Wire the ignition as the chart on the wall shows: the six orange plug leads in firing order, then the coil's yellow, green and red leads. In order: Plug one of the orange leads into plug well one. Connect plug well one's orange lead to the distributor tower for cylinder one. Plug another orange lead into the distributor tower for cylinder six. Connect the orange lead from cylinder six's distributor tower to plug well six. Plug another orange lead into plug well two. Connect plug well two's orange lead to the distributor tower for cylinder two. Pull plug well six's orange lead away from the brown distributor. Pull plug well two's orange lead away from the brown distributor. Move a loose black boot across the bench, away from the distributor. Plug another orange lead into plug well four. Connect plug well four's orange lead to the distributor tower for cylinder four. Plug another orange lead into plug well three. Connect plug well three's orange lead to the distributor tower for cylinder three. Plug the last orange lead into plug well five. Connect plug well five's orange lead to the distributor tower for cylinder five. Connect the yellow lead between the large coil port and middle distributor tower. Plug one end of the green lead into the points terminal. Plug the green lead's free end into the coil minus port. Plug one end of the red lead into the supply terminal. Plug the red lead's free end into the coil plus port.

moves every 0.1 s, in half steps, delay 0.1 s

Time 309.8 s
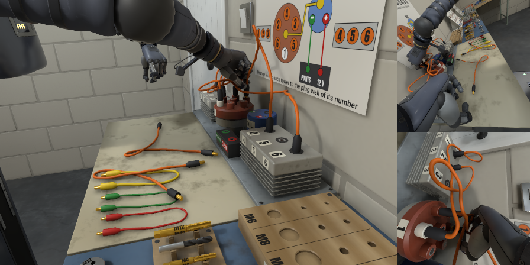C522 R530546444564572472539500592003t517533607i518558609m507545563r490542557l478542552e475495357 L449546485485598491447500585015t517474607i517432608m507457574r490460566l478461560e376485546

R500514500
R502516500t504524484i506475482r500501499
R504518499
R505520495
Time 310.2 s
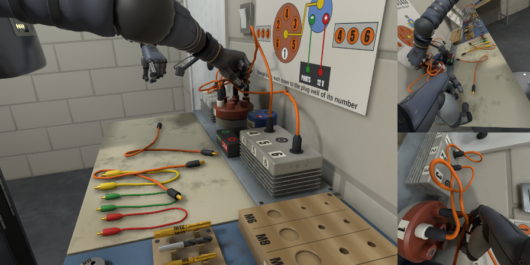C522 R530546444564572473540500592003t517533607i518558609m507545563r490543556l478542551e475495357 L449546485485598491447500585015t517474607i517432608m507457574r490460566l478461560e376485546

R506522493
R502524490
R500524492
R499526496
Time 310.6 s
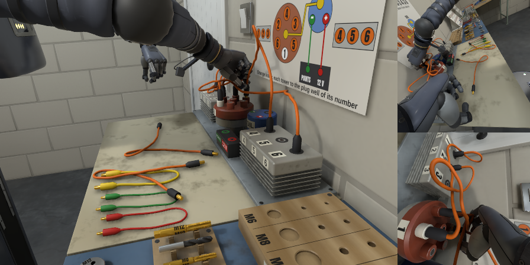C522 R530546444564572473539499592003t517533607i518558609m507545563r490543556l478542551e475495357 L449546485485598491447500585015t517474607i517432608m507457574r490460566l478461560e376485546

R501528496
R505528497
R507526495
R504524493
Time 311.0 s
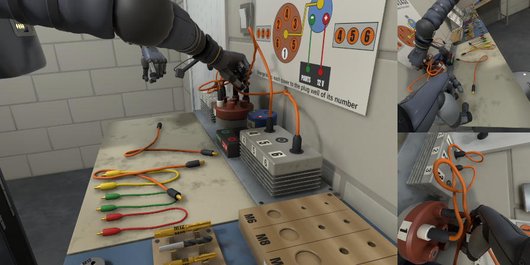C522 R530547444564572473539499592003t516533607i518558609m507545563r490543556l478542551e474496357 L449546485485598491447500585015t517474607i517432608m507457574r490460566l478461560e376485546

R504524493
hold
hold
hold
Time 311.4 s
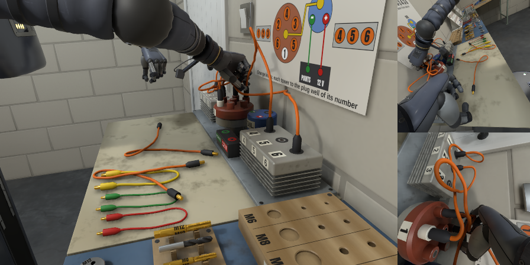C522 R530547444564572473539499592003t516533607i518558609m507545563r490543556l478542551e474496357 L449546485485598491447500585015t517474607i517432608m507457574r490460566l478461560e376485546

R503516495
R503510497
R503504497
R502498498
hold
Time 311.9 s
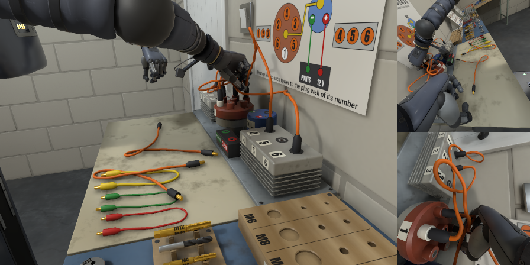C522 R529547444564572472539500592003t517533607i518558610m507545563r490543556l478542551e475496357 L449546485485598491447500585015t517474607i517432608m507457574r490460566l478461560e376485546

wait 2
Rt503523486i505478483m500500501r499500501l500500501
Rt502513493i503489491m500499505r500500503l500500503
Rt501500499i500503497m500500506r500498508l500499505
Rt500495499i499508498m500498508r500499506l501498504
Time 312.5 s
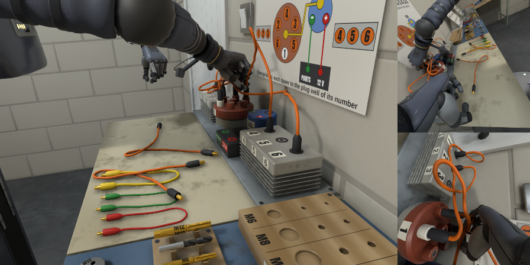C522 R530547444564572472540500592003t518533607i520558610m507544566r490542558l478542553e475496357 L449546485485598491447500585015t517474607i517432608m507457574r490460566l478461560e376485546

Rt499493500i498509499m500500507r500499503l501499503
Rt499494500i498506500r500500503
Rl500500502
Ri499499500m500500501r500500503
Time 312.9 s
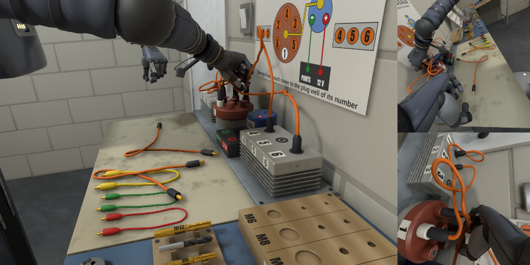C522 R530547444564572472540500592013t517527606i518567608m507544574r490541564l478540557e475496357 L449546485485598491447500585015t517474607i517432608m507457574r490460566l478461560e376485546

Rr500499503l500500502
hold
R500492500t500501500
R498478502l501499501e504482499
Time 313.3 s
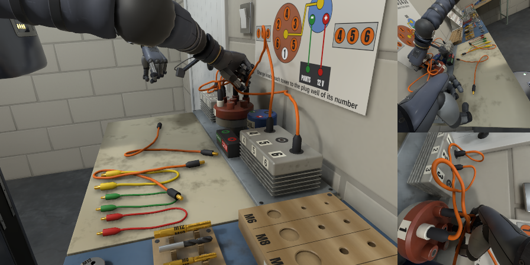C522 R530547444564572472540500592013t517527606i517566608m507543574r490540567l478540559e475495357 L449546485485598491447500585015t517474607i517432608m507457574r490460566l478461560e376485546

R495462503e506474499
R489454504r500500499e506472499
R487448505
R487442505
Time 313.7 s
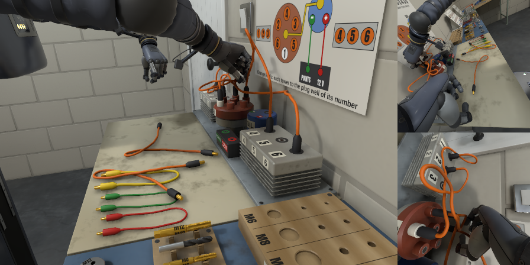C522 R529540444564572472540500592012t517528606i517566608m507543574r490540567l479539560e476491357 L449546485485598491447500585015t517474607i517432608m507457574r490460566l478461560e376485546

R491452504
R495476503
hold
hold
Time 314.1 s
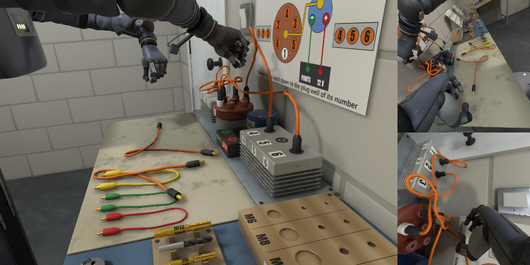C522 R526531445564572472540500592012t517528606i517566608m507543574r490540566l479539560e476487357 L449546485485598491447500585015t517474607i517432608m507457574r490460566l478461560e376485546

hold
R482498461504498509500 L502508492499522504500t500498499i500502499r500500499
R463498423508494520500 L506516483497544505500t501495499i501505498m500500498r500500498l501500498
R459498403511492525500e490494385 L511518476496554507500t500498499i500502499m499500500r500500499l501500500
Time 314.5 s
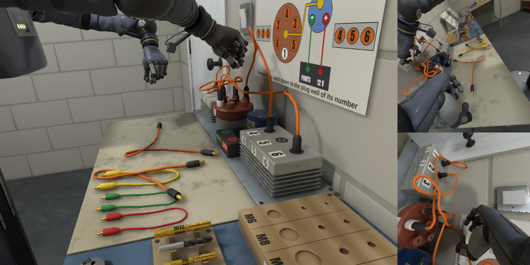C522 R523531441561575474539501592012t517528606i517566608m507543574r490540566l479539560e476487353 L449547485482598492456500590013t517473606i517433608m507457574r490460566l478461560e379486546

R460498401511492525500e483486390 L512518474498554510500t501496499i501504499m500500498r500500498l500499498
R456496407509494524500 L509518475498554510500t500502501i500499501m500500501r500500501l500500501
R456498411507494526500 L508518481500554508500t500502501
R455498413507492526500 L508518481500552508500
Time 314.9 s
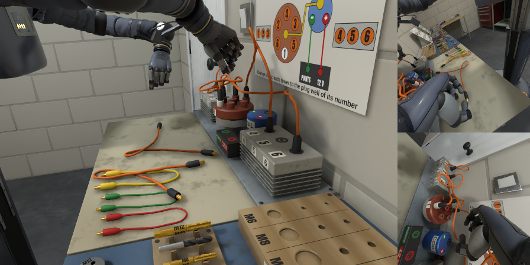C522 R514531420548586483533500594012t517528606i517566608m507543574r490540566l479539560e473485329 L451551480474597499496500600009t518471606i518435607m506457573r490460565l479461559e395493541

R456500411509492526500 L509518477500552508500
R456502409509494526500 L507516475502554509500
R456506409507494526500 L507516477505554507500e571510454
R456510409507492526500 L507518479505552507500e567506453
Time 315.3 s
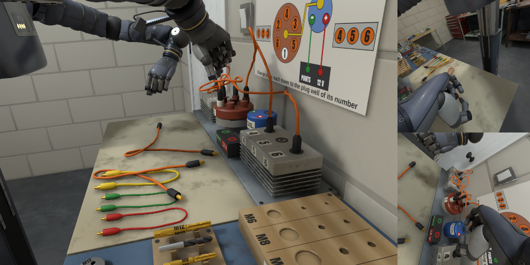C522 R504531402532594491528500596012t517528606i517566608m507543574r490540566l479539560e463483308 L453555476470595511535500594011t517472606i518434608m506457574r490460566l479461560e411498533

R458516411507492526500 L507518479505552507500
R458520411507494526500 L505518478505554507500
R460524412505494526500 L505516477505554505500
R460528412505492526500 L505518477507552506500e557490445
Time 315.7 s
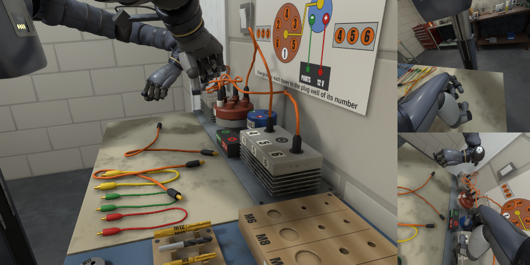C522 R493536380512599497522500597012t517528606i517566608m507543574r490540566l479539560e445482289 L455559471473592527573501569011t517472606i518434608m506457574r490460566l479461560e428501519

R459526414505492526500 L505518477509552506500e559472443
R459526414505494526500 L507520479507552504500e555466442
R459526414505494526500 L505524478507552504500e550470439
R459526416505492526500 L504530482507548504500e544474438
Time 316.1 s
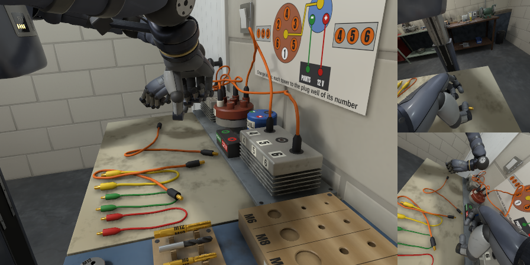C522 R483542362494600501517500598012t517528606i517566608m507543574r490540566l479539560e431481280 L456564467484589542594501535011t517472606i518434608m506457574r490460566l479461560e440495506

R461526422503492523500 L503540486505544503500e532490444
R475516452501496515500 L502552492505538505500e521516447
R493506484 L499560496505532505500e512530453
L498540498502520502500
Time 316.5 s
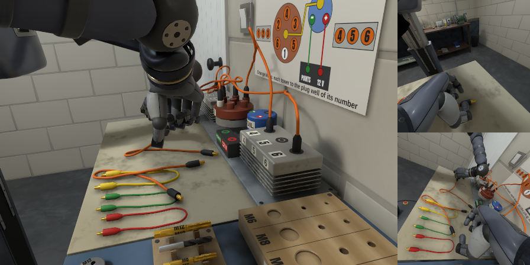C522 R477545351483598503514500599012t517528606i517566608m507543574r490540566l479539560e425480277 L457573465493587548600503509011t517472606i518434608m506457574r490460566l479461560e445495496

hold
hold
hold
hold
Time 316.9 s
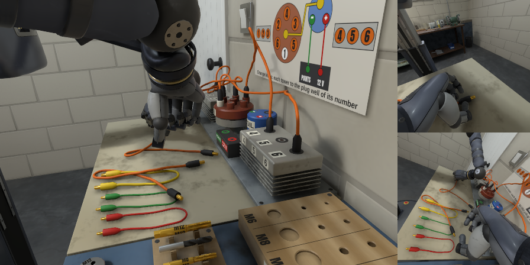C522 R477545351483598502514500599012t517528606i517566608m507543574r490540566l479539560e426480278 L457576464495587549600504503011t517472606i518434608m506457574r490460566l479461560e445497493

hold
L499512504
L497524505
L495528505502502500500
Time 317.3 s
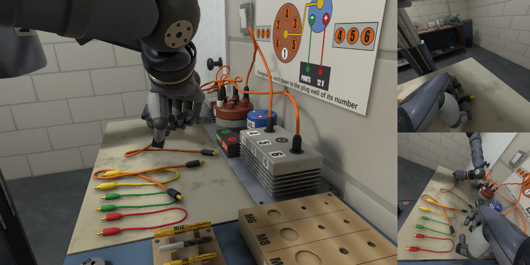C522 R478545351483598502514500599012t517528606i517566608m507543574r490540566l479539560e426480278 L457579465495587549600503503011t517472606i518434608m506457574r490460566l479461560e445499493

L498524502
L500514500500500500500
hold
hold
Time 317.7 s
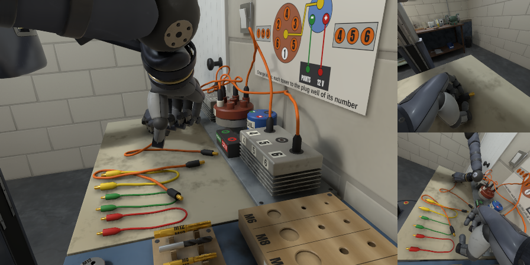C522 R478545351483598502514500599012t517528606i517566608m507543574r490540566l479539560e426480278 L456582465495587549600504503011t517472606i518434608m506457573r490460566l479461560e445501491

Lt500496500i500504500
Lt500495500i500505500
Li500505500
Li501505500
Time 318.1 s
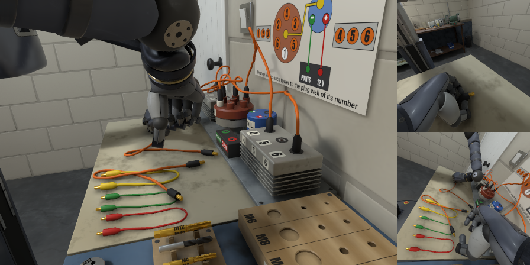C522 R478545351483598502514500599012t517528606i517566608m507543574r490540566l479539560e426480278 L456582465495587549600504503005t517468606i518439608m506457573r490460566l479461560e445501491

Lt500503500i501505500
Lt501499498i501504498
Lt501487494i502512493m500499498r500500498l500499498
Lt503478489i504518487m500500497r500500497l501500497
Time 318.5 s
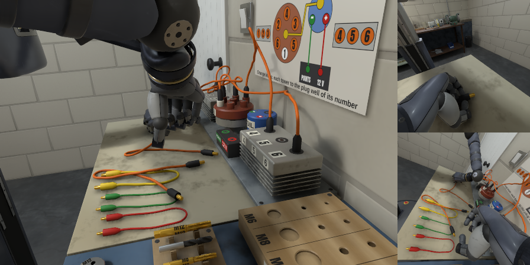C522 R478545351483598502514500599012t517528606i517566608m507543574r490540566l479539560e426480278 L456582465495587549600504503005t518469606i519442608m506457573r490460566l479461560e445501491

Lt503477487i505520486m500500497r500500497l501500497
Lt503477487m500500497r500500497l501499497
Li505521486m500500497r500500497l501500498
Lm500500497r500500497l500500498
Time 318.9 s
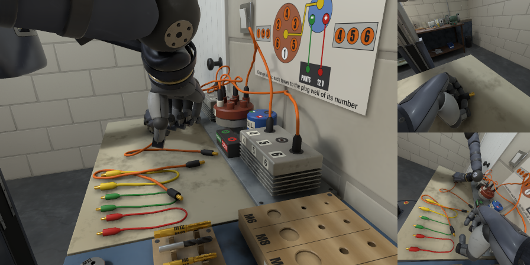C522 R478545351483598502514500599012t517528606i517566608m507543574r490540566l479539560e426480278 L456582465495587549600504503002t518466606i518442608m507456569r490460562l479460556e445501491

Lt503478486i505521485m500500497r500500497l500500498
hold
L500496500m500500497r500499497l500499498
L500490500
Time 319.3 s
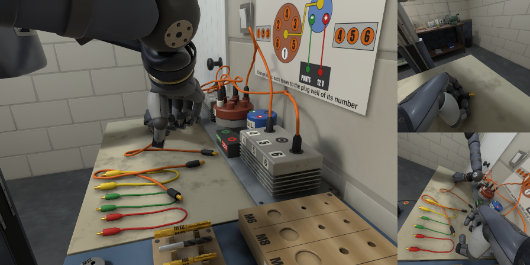C522 R478545351483598502514500599012t517528606i517566608m507543574r490540566l479539560e426480278 L456581465495587549600504503002t518466606i518442608m507456565r490460558l479460553e445501491

L502482500496498499500
L503478503488496499500m500499499r500499499l500499499
L509476506478494497500
L513474507470490496500
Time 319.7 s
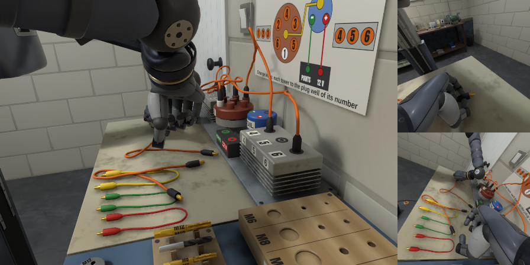C522 R478545351483598502514500599012t517528606i517566608m507543574r490540566l479539560e426480278 L457578465495590544600503505002t518466606i518442608m507456563r490459557l478459552e444499494

L517472508462486494500m500499499r500498499
L519474508459482493500e468480565
L518474510459478491500
L517472508461474490500
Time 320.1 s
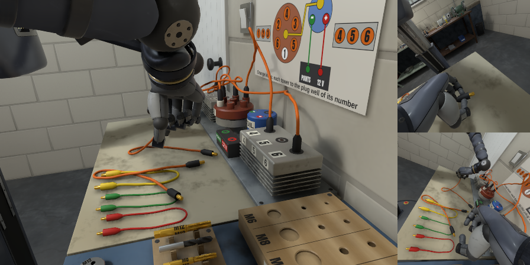C522 R478545351483598502514500599012t517528606i517566608m507543574r490540566l479539560e426480278 L461572466496599517599501516003t518466606i518442608m507455562r490457556l478458551e439495507

L515472507466468489500
L513474505470462489500
L512474502473456490500
L512472502476454489500e446494552
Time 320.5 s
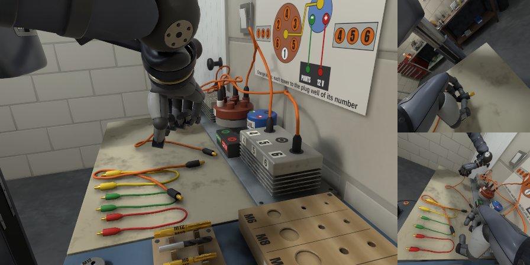C522 R478545351483598502514500599012t517528606i517566608m507543574r490540566l479539560e426480278 L465566466505599490590500545003t518466606i518442608m507455562r490457556l478458551e427494522

L510472502478454487500e442492551
L508470502479454485500e439494548
L508472500481452482500e433496547
L510472500482452480500e432496543
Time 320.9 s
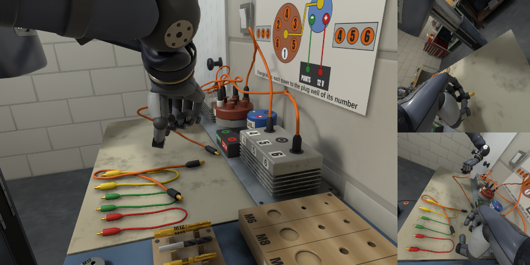C522 R478545351483598502514500599012t517528606i517566608m507543574r490540566l479539560e426479278 L468559466522595480568499573003t518466606i518442608m507455562r490457556l478458551e414492533

L512470501482454480500e435494537
L516468499485456476500e438490532
L521468498487456475500
L525468497489454473500
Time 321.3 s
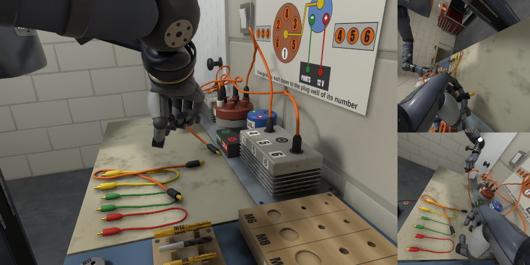C522 R478545351483598502514500599012t517528606i517566608m507543574r490540566l479539560e426480278 L471553466542589480544500590003t518466606i518442608m507455562r490457556l478458551e404491538

R498500500 L527466498492456472500
L527466498494458470500
L525470497496464472500e484478509
L521474496497470477500e495478505
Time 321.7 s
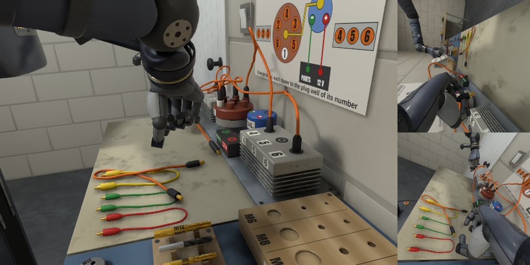C522 R477545351483598502514500599012t517528606i517566608m507543574r490540566l479539560e426480277 L479545466566575495509499600003t518466606i518442608m507455562r490457556l478458551e394487542

L520476494498472481500e493502503
L520476494500472482500e491536496
L522476494500472480500e490558492
L525476499503470478500e491570486
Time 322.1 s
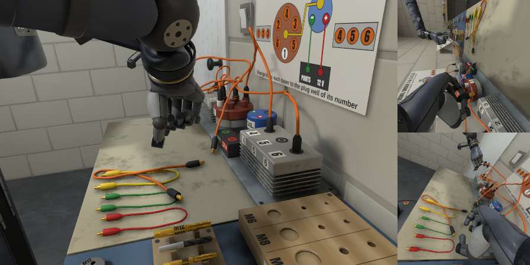C522 R477545351483598502514500599012t517528606i517566608m507543574r490540566l479539560e426480277 L484539465575565509489500599003t518466606i518442608m507455562r490457556l478458551e393493542

L536474502505468477500e503578476
L549474502505466475500e519572469
L564480507507472479500e533552468
L577486514505482485500
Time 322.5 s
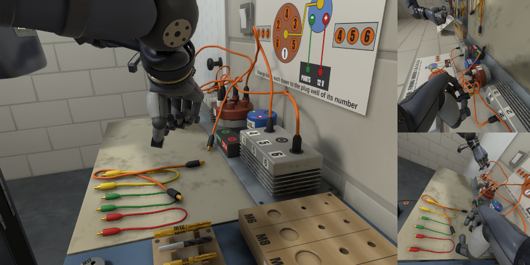C522 R477545351483598502514500599012t517528606i517566608m507543574r490540566l479539560e426479277 L494534467581552529467500594003t518466606i518442608m507455562r490457556l478458551e396507536

L582496517504492491500
L582506519504498493500
L572518519
L556532514501500496500
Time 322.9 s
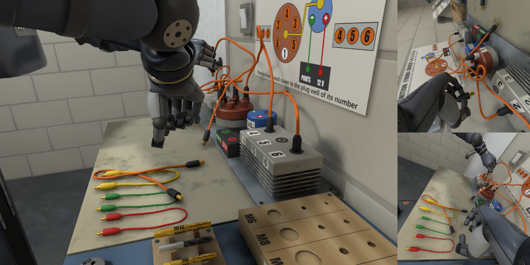C522 R477545351483598502514500599012t517528606i517566608m507543574r490540566l479539560e426479277 L510534470582547533463500593003t518466606i518442608m507455562r490457556l478458551e403509532

L537544508
R500500500 L520556504
L508558502
L502554500
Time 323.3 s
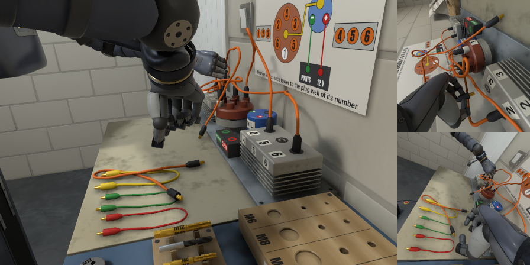C522 R477545351483598502514500599012t517528606i517566608m507543574r490540566l479539560e426479278 L517546472583546533463500593003t518466606i518442608m507455562r490457556l478458551e407515527

L498534500t503477485i505523484
L498514500
hold
hold
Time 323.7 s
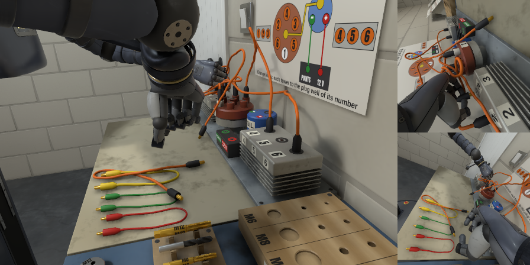C522 R477545351483598502514500599012t517528606i517566608m507543574r490540566l479539560e426479278 L517550472583546533463500593002t518466606i518442608m507455562r490457556l478458551e406517526

hold
hold
hold
L502504502
L503508503
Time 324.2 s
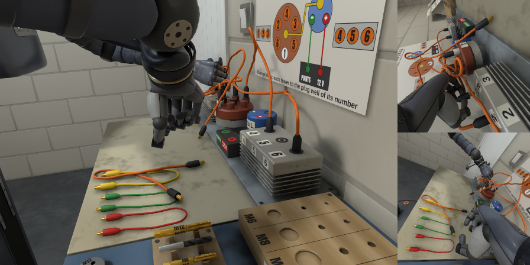C522 R477545351483598502514500599012t517528606i517566608m507543574r490540566l479539560e426479278 L517550472583546533463500593002t518466606i518442608m507455562r490457556l478458551e406517526

L502508500
L500506500
L500508500
L500508500
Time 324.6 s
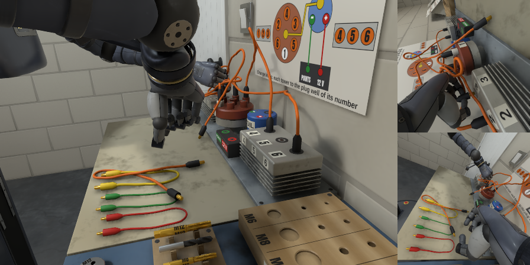C522 R477545351483598502514500599012t517528606i517566608m507543574r490540566l479539560e426479278 L517552472583546533463500593002t518466606i518442608m507455562r490457556l478458551e406518525

L500506502
L500506502
L498506502
L495508503
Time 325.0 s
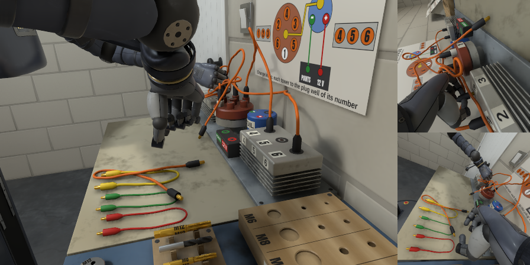C522 R477545351483598502514500599012t517528606i517566608m507543574r490540566l479539560e426479278 L517553472583546533463500593002t518466606i518442608m507455562r490457556l478458551e405519525

L497510503
L498510502
L498510502
hold
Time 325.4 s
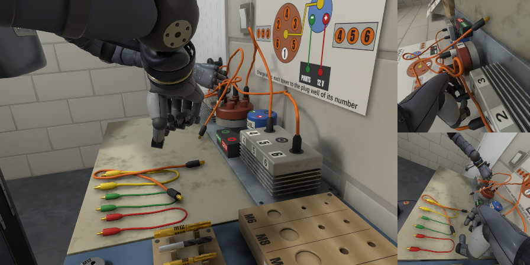C522 R477545351483598502514500599012t517528606i517566608m507543574r490540566l479539560e426479278 L517553472583545533463501593002t517466606i518442608m507455562r490457556l478458551e405519525

hold
L498504502
L498496502
L500490502
